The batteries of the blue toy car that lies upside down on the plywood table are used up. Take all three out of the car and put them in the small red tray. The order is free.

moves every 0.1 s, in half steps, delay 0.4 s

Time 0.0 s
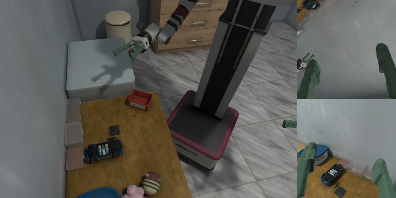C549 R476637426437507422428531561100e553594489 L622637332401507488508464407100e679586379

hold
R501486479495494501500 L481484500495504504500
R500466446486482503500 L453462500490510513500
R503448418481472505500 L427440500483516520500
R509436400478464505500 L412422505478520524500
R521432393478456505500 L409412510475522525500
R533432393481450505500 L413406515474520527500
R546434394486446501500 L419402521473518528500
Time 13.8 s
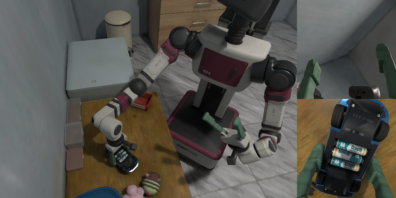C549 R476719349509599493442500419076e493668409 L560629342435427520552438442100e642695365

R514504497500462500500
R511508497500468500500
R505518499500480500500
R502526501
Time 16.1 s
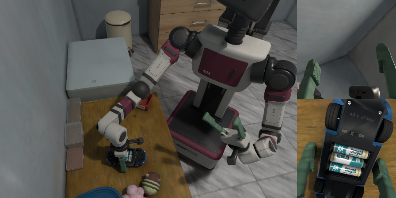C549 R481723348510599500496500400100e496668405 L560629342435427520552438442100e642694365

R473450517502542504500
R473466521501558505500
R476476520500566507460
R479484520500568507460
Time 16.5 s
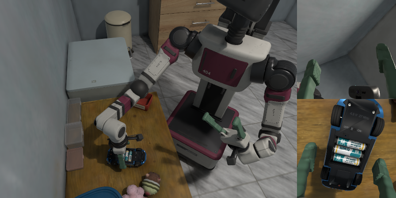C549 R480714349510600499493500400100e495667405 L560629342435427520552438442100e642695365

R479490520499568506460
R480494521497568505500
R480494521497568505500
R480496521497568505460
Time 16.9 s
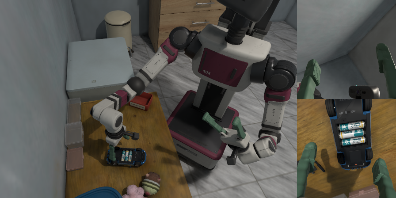C549 R474707353504600496450499413100e491667410 L560629342435427520552438442100e642695365

R480498521494568506460
R481500519494568506460
R480500521492568505460
R480502521491566504467
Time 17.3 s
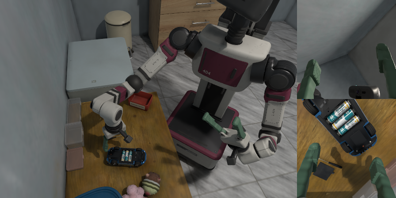C549 R470705358497600494414494450085e489668415 L560629342435427520552438442100e642694365

R481504519490566505500
R481506519490568505500
R483508520488568504500
R482510522486566503500
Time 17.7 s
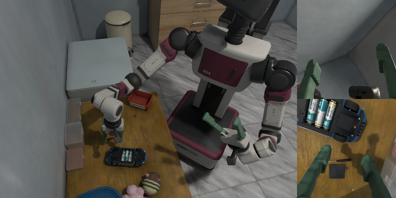C549 R466705362489599492401489500050e487670420 L560629342435427520552438442100e642694365

R482512522485566502500
R483516520484566504500
R484518518484564504500
R485520517484558504500
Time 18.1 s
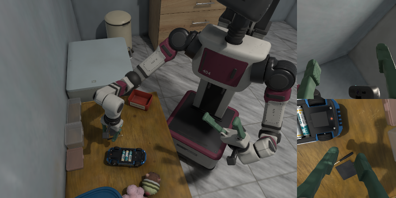C549 R462707367481598491414488549030e487672426 L560629342435427520552438442100e642695365

R486524515486548503500
R488532512490530501500
R494536510496514500500
R497524505
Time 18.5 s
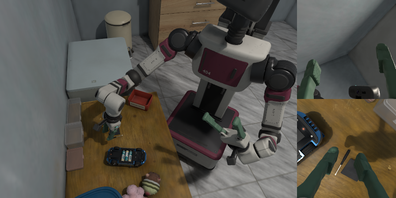C549 R458710371474596490448495585030e487675432 L560629342435427520552438442100e642695365

hold
hold
hold
hold
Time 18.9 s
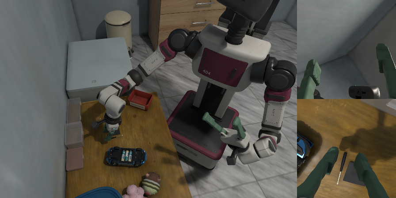C549 R456717374471595489466500594030e488678435 L560629342435427520552438442100e642695365

R502506501500500500481
R502514501
R500520500
R499522502
R499520502
R500520500
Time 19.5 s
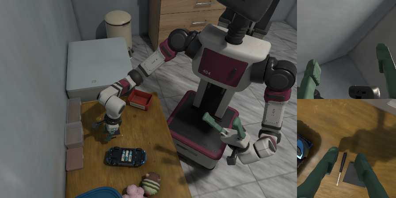C549 R456718373471595489465500594030e489678436 L560629342435427520552438442100e642695365

R500518500
R500516500
R500512500
R500510500
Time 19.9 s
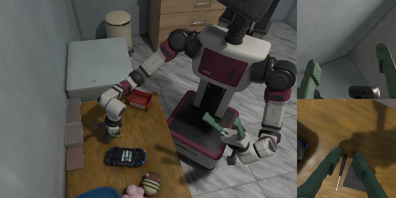C549 R456722374471595490465500594018e490680436 L560629342435427520552438442100e642695365

hold
hold
hold
R502506501
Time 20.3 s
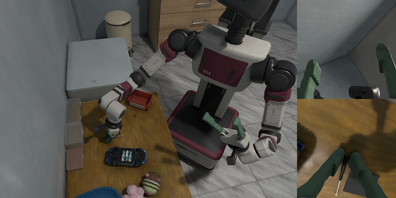C549 R456726374471595489465500594011e492681436 L560629342435427520552438442100e642695365

R500506500500500500496
hold
hold
R500506500500500500504
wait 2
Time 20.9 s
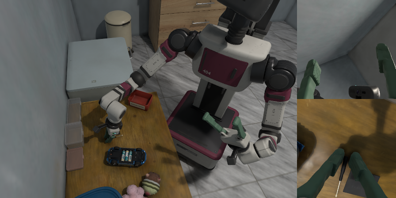C549 R456726374471595489465500594011e492681436 L560629342435427520552438442100e642695365

hold
hold
hold
hold
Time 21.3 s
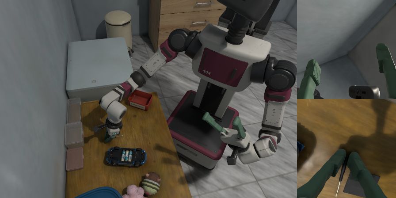C549 R456726374470595489465500594006e492681436 L560629342435427520552438442100e642695365

R500490500
R500470500
R500444500
R504430498501498498500
R517430480502482497500
R530438459503462495500
R542454446503446495500
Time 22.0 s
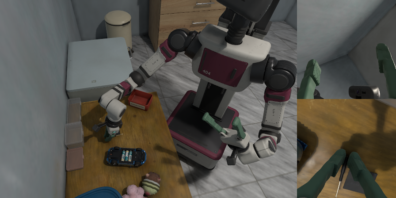C549 R456722374471595489465500594006e491680436 L560629342435427520552438442100e642695365

R549470439503436495500
R551484435502434497500
R551494435498434499500
R551500435496434500500
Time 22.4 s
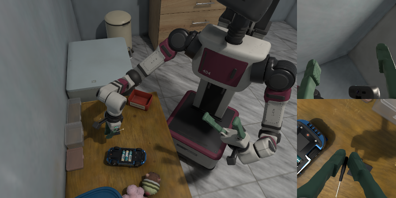C549 R460707368475596485448500585006e487675432 L560629342435427520552438442100e642695365

R548504438496434500500
R543512444495440501500
R537518455493450503500
R527522467496468502500
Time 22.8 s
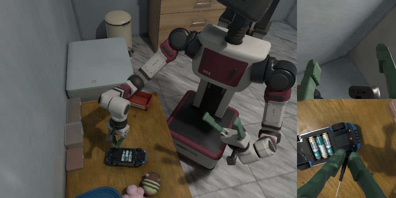C549 R471705353487596476413501549006e490674422 L560629342435427520552438442100e642695365

R518524478497484501500
R509516489
R501506498500498500500
hold
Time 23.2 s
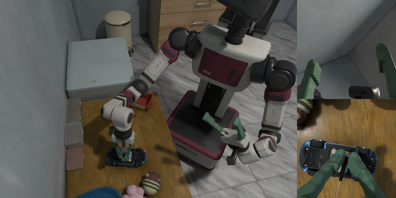C549 R480708342497595470400500510006e495674414 L560629342435427520552438442100e642695365

hold
R499508502
R499518502
R500520500
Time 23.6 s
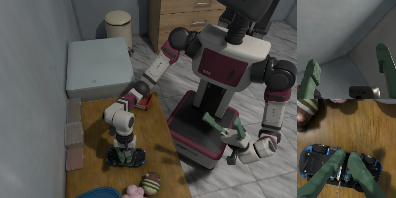C549 R482710340499595469400500505006e497675413 L560629342435427520552438442100e642695365

R501514498
R500510500
R500506500
hold
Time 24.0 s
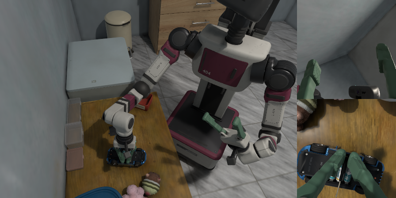C549 R482713340499595469400500505006e497676413 L560629342435427520552438442100e642695365

R500500500500500500515
R500500500500500500506
hold
hold
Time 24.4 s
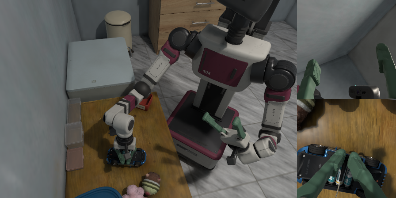C549 R482715340499595469400500505006e498676413 L560629342435427520552438442100e642695365

hold
hold
hold
R501498503507500500500
R501498505514500499500
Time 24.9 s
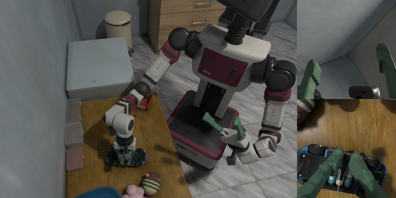C549 R482715340499595469400500505012e498677413 L560629342435427520552438442100e642695365

R501500505519500500500
R499502509519500500500
R500500512519500500500
R501500514519500500497
R501502517517500499500
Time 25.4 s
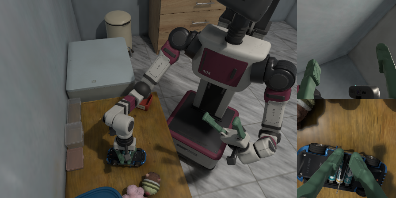C549 R482715340499597474400500505012e498675411 L560629342435427520552438442100e642695365

R501502514514500499500
R500504507510500499500
R502504501504500500506
R500506500502500501500
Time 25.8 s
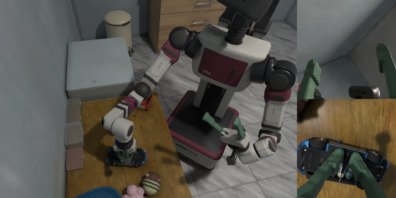C549 R482715343499599489400500505012e498671406 L560629342435427520552438442100e642695365

R499508502
hold
R500506500
R500506500500500500503
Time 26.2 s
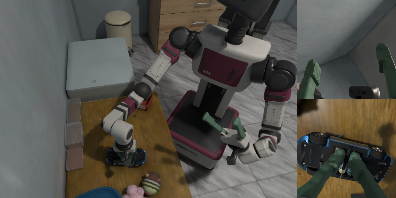C549 R482716345500600496400500505008e498670404 L560629342435427520552438442100e642695365

R499506502500500500503
R499506502500500500503
hold
R500506500500500500497
hold
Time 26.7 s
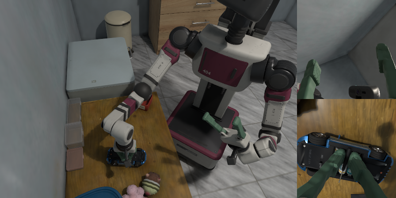C549 R482716345500600496400500505008e498670404 L560629342435427520552438442100e642695365

hold
hold
hold
R504488498495492492500
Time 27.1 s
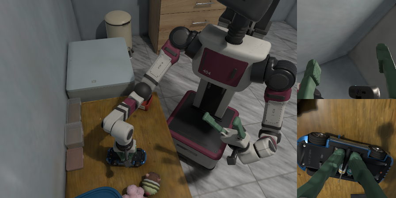C549 R482716345500600496400500505007e498670404 L560629342435427520552438442100e642695365

R509472494489480484500
R513462489481468474500
R518462490471462466500
R516462489462460463500
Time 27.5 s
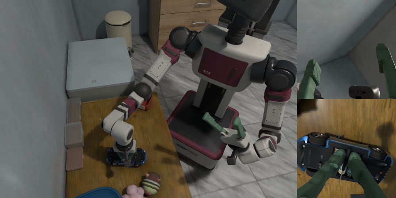C549 R482716345500600496400500505007e498670404 L560629342435427520552438442100e642695365

R512462488456460461500
R508462491449466464500
R502464492444472468500
R498468496440480472500
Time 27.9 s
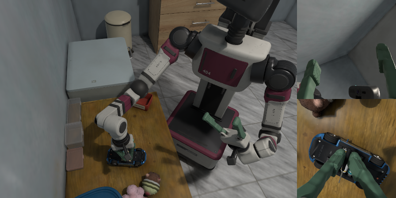C549 R485709343519597484403517482007e494667407 L560629342435427520552438442100e642695365

R492472498436490475500
R491480499434498478500
R488486500433508483500
R488494500439516488500
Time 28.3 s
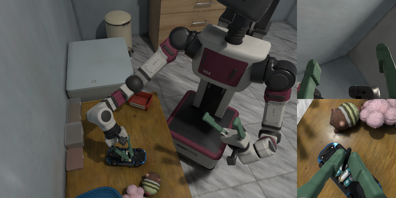C549 R487701340550577461418527449007e488667413 L560629342435427520552438442100e642695365

R491502499448522494500
R495514497463520496500
R498522496475516499500
R499516497
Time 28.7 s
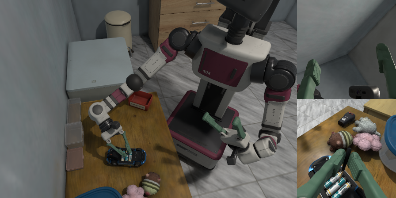C549 R485696340560542432423510437007e489674423 L560629342435427520552438442100e642694365

R500506500
hold
hold
R500508500498500499500
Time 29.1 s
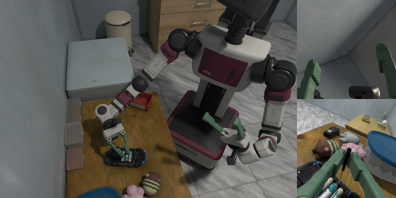C549 R483698340551518416415495448007e496683429 L560629342435427520552438442100e642694365

R499516502497500498500
R497518501
R497516501
R499514502
R499512502
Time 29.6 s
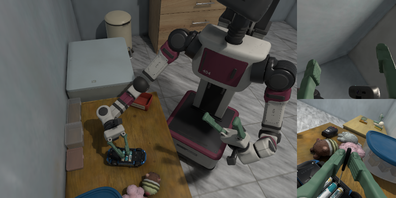C549 R483700340550517415414494449007e497683429 L560629342435427520552438442100e642695365

R497510501
R500506500501498503500
R506506501503490514500
R513504501505480526500
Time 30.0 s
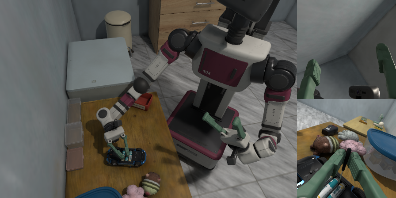C549 R483703340550515415414494449007e497683427 L560629342435427520552438442100e642695365

R516506500508474533500
R516506500509474536500
R515508502510476534500
R515508502508478533500
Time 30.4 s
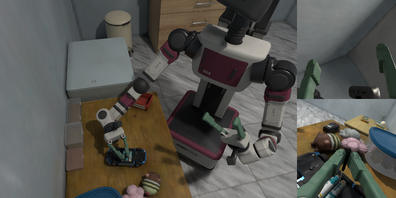C549 R483705340552518417416491446007e496682426 L560629342435427520552438442100e642695365

R515508502507482535500
R518508502506488536500
R521510501504494535500
R521510501504496535500
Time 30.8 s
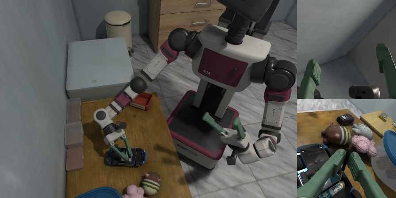C549 R486707340559538429432475431007e493678423 L560629342435427520552438442100e642695365

R516512500505494534500
R511514502508490533500
R508514502512486533500
R508516502517484534500
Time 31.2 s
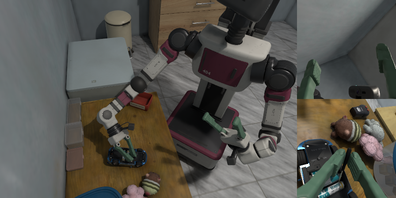C549 R491708340553556437448463423007e494679425 L560629342435427520552438442100e642695365

R505516503519486535500
R502518504519488535500
R502516501520490533500
R502512501522492532500
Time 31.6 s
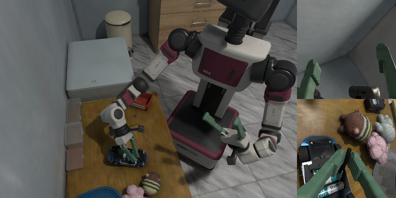C549 R493711341540573444464456418007e496681425 L560629342435427520552438442100e642695365

R502510501520494529500
R500506500516496519500
R495500501511498502500
R490494501505498484500
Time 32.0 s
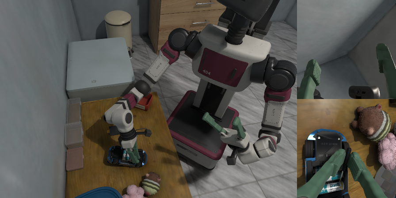C549 R494714341523588459483462409007e499681419 L560629342435427520552438442100e642695365

R487490502501498475500
R488488500499500471500
R498490499496502479500
R512490500497502489500
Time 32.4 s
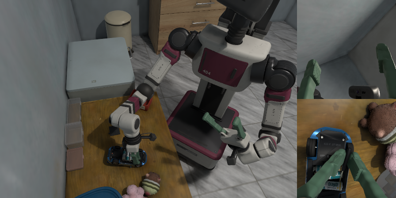C549 R494716341512595471490472405007e501679414 L560629342435427520552438442100e642695365

R517488499495502492500
R517484499491502488500
R514478499489504484500
R511472497488506481500
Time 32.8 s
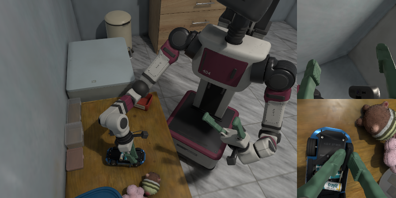C549 R492713341529591470486473405007e496675413 L560629342435427520552438442100e642695365

R505480499492504486500
hold
hold
hold
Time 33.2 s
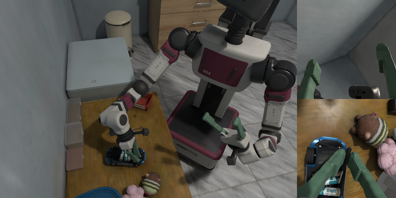C549 R495710341536586464481469407007e495676415 L560629342435427520552438442100e642695365

R499486502493506484500
R495472504487512468500
R489468510483518459500
R487472513482522454500
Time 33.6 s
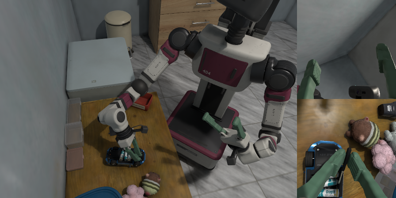C549 R496707341541582461477468408007e495676417 L560629342435427520552438442100e642695365

R485476517482526449500
R484480518482530449500
R482486517484532450500
R482490517485532451500
